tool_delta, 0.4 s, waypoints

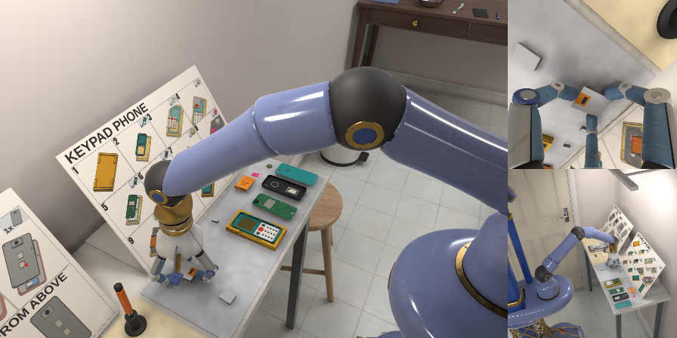R -144 653 434, -1 100 0, -91 -1 41, 42, tips 0 -30 132, 25 13 133, -25 13 133. Base. Camera 1467, -1 65 76, 100 1 0

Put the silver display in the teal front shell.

R379459473500499504485t500502499i496498498m505498498 B500500500
